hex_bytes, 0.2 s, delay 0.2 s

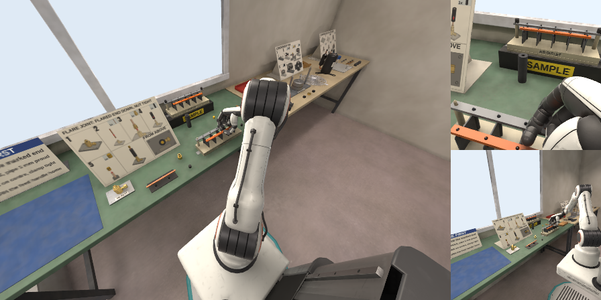R -17 592 673, -39 86 -34, -64 1 77, 1, tips 25 49 155, 26 78 157, 10 64 91, -14 61 81, -31 59 73. Base. Head -41 48. Camera 669, 0 74 67, 100 0 0

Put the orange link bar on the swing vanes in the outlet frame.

800800800800800800FA08027D97FF7FC828804800800800800800800800800800800800800800800
